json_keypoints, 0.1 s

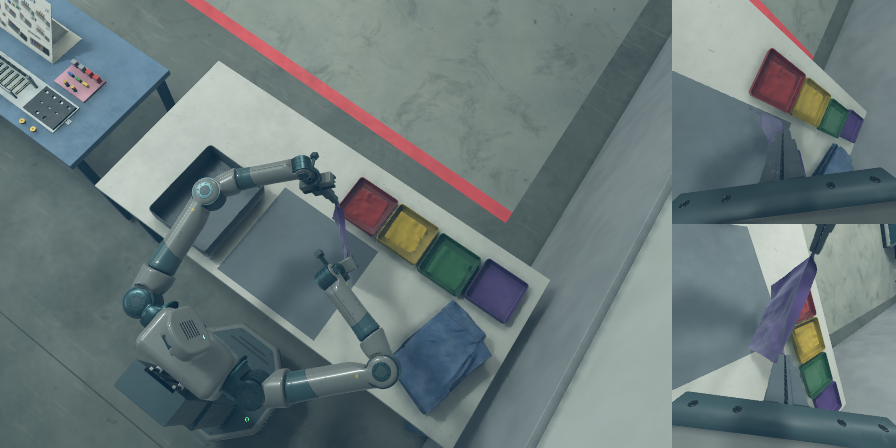R 632 -235 1128, 55 -3 -84, 74 -44 50, 1. L 807 -36 1122, 21 -44 -87, 53 -70 48, 2. Base. Camera 131 -421 2976, 30 16 -94, 59 -81 5
{"right": {"points": [566.7, -231.8, 1228.5, 624.4, -230.6, 1122.8, 640.4, -240.1, 1133.6]}, "left": {"points": [781.5, 16.8, 1227.2, 812.3, -43.6, 1127.6, 800.8, -28.4, 1117.2]}, "base": [0.0, 0.0, 0.000]}

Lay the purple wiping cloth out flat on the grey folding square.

{"right": {"points": [567.2, -233.0, 1216.6, 626.8, -233.8, 1111.8, 643.3, -243.5, 1123.7]}, "left": {"points": [783.8, 16.8, 1215.5, 816.1, -44.6, 1117.0, 805.7, -30.7, 1107.0]}}
